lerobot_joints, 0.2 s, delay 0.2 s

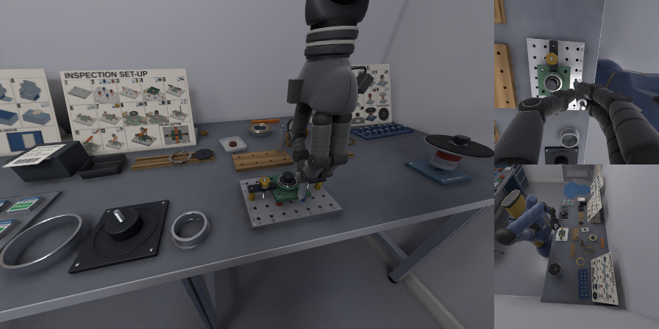R joints 159 38 -107 136 -68 59 1, 391 -134 134, -4 -3 -100, -98 -17 5, 0, tips 0 -12 176, 15 9 177, -15 13 178. Torso joints 282. Base. Head -3 34. Camera 141 -9 316, 83 -4 -56, -5 -100 0
{"j1.pos": 159.1, "j2.pos": 37.9, "j3.pos": -107.2, "j4.pos": 136.4, "j5.pos": -68.1, "j6.pos": 58.7, "j7.pos": 1.0, "grip.pos": 0, "thumb_x.pos": 0.0, "thumb_y.pos": -11.9, "thumb_z.pos": 176.2, "index_x.pos": 15.2, "index_y.pos": 9.3, "index_z.pos": 177.1, "middle_x.pos": -15.2, "middle_y.pos": 12.8, "middle_z.pos": 178.1, "t1.pos": 281.7, "forward.pos": 0.0, "left.pos": 0.0, "turn_left.pos": 0.0, "pan.pos": -3.0, "tilt.pos": 34.1}

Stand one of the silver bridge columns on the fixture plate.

{"j1.pos": 154.5, "j2.pos": 39.0, "j3.pos": -104.1, "j4.pos": 138.8, "j5.pos": -68.6, "j6.pos": 55.6, "j7.pos": 3.7, "grip.pos": 0, "thumb_x.pos": 0.0, "thumb_y.pos": -4.9, "thumb_z.pos": 173.2, "index_x.pos": 15.2, "index_y.pos": 6.4, "index_z.pos": 176.4, "middle_x.pos": -15.2, "middle_y.pos": 4.9, "middle_z.pos": 175.2, "t1.pos": 282.6, "forward.pos": -0.1, "left.pos": 0.1, "turn_left.pos": 0.0, "pan.pos": -3.0, "tilt.pos": 34.1}
